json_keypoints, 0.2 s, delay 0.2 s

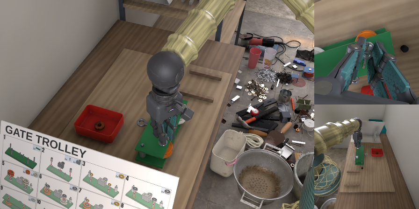R 585 139 110, 0 0 -100, 41 91 0, 15. Camera 287 699 875, 35 -61 -72, -86 -50 1
{"arm": {"points": [586.0, 138.8, 230.5, 578.3, 122.8, 110.6, 592.6, 154.4, 110.4]}}

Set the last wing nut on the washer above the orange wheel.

{"arm": {"points": [587.6, 139.6, 218.4, 582.8, 130.3, 98.5, 591.2, 148.6, 98.4]}}
